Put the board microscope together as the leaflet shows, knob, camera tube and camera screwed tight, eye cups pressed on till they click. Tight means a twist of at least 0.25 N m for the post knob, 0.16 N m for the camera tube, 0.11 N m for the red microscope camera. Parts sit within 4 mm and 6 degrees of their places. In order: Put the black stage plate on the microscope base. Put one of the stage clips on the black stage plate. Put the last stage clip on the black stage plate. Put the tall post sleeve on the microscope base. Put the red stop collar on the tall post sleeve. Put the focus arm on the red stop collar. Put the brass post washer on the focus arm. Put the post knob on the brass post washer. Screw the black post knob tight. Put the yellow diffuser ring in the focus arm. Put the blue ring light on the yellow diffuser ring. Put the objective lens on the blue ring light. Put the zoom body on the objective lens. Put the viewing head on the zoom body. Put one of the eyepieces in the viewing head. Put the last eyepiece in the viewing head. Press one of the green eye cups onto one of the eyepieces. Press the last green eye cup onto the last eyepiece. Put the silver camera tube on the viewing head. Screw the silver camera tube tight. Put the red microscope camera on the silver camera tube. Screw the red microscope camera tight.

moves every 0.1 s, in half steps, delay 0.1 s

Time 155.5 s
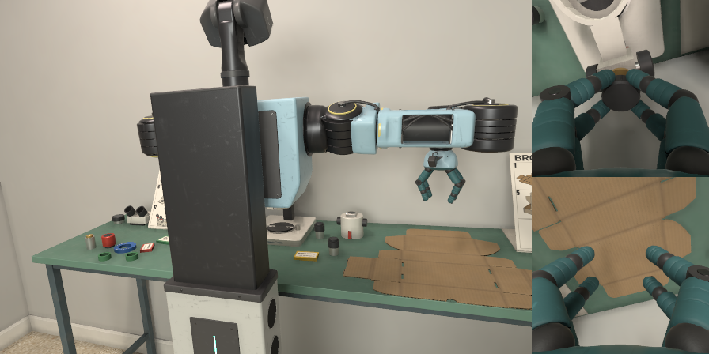C512 R616577509500600500421500561050t519467631i519533631m481533631r481468631e604522433 L511573597501600503426499567010t519513630i519487629m481482630r481519631e444515557

L500500500502634499500i503513494m503525488r503473487
L502500499499632498500i503513494m503525488r503473487
L502500499499632498500i503513494m503525488r503473487e510502499
L504500499500630500500i503513495m503525488r503473487
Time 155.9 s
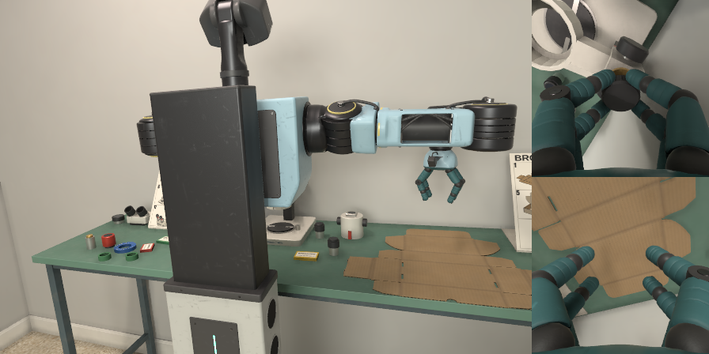C512 R616577509500600500421500561050t519467631i519533631m481533631r481468631e604522433 L511573598503600501499499600009t519513629i519487629m481482630r481519631e444516557

L504500499502620499500i503513495m503525488r503473487
L505500496502602499500t499492497i503514495m503525488r503473487
L505500496499566498500i503514494m503525488r503473487
Li503514494m503526488r503473487
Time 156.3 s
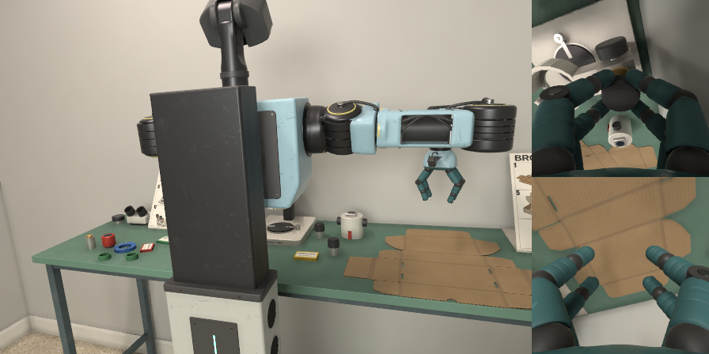C512 R616577509500600500421500561050t519467631i519533631m481533631r481468631e604523433 L511573598503600499567499575009t519513629i519487630m481482630r481519630e445517557

L503500495t498492497i503514494m503526488r503473487
Li503514494m503526488r503473487
Li503514494m503526488r503473487
Lt499494498i503511496m502520492r502479491
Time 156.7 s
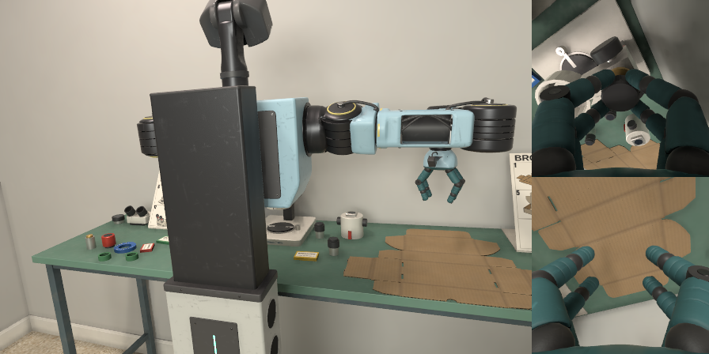C512 R616577509500600500421500561050t519467631i519533631m481533631r481468631e604523433 L511573598503600498576499565010t520513630i519486630m481481631r481519631e446517557

Lt500498500i501504499m501507498r501493498
Lt500501500i500499500m500499500r500501500
Lt500503500i500497500m500497500r500503500
Lt500505500i500495500m500495500r500505500
Lt499513501i500488501m500491500r500510500
Lt499515501i500486501m500490500
Lt499515501i500486501m500496500r500503500
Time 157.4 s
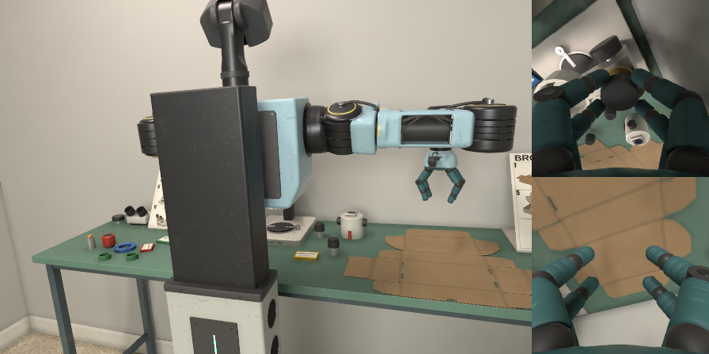C512 R616577509500600500421500561050t519467631i519533631m481533631r481468631e604523433 L511573598503600498577499564024t519520630i519479630m481475631r481526631e446517557

Lt499512500i500493500
L499500503500500500500t499509500i500499500m500502500
Li500502500
hold
